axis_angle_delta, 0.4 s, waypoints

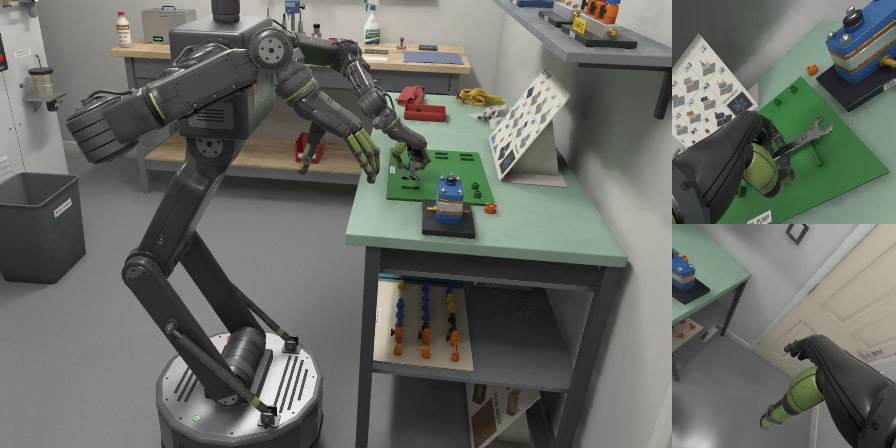R 342 -451 1137, 1 -1 -100, 100 0 1, 96, tips 15 -12 123, 21 106 124, 4 106 125, -13 107 122, -28 104 102. L 481 175 907, 10 1 -100, -100 -1 -10, 1, tips 18 -34 106, 19 -57 108, 6 -43 66, -10 -40 60, -20 -38 54. Base. Camera 450 -1364 1489, -11 89 -44, 99 13 2

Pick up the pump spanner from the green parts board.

right position: 0.0 0.0 0.0; rotation: -0.66 -0.75 -0.05 0.2
left position: 0.0 4.8 5.0; gripper: 0.1; thumb: 0.0 -0.5 -0.3; index: 0.1 0.7 -0.4; middle: 0.0 0.0 0.0; ring: 0.0 0.0 0.0; little: 0.0 -0.1 0.0
base: 0.0 0.0 0.0
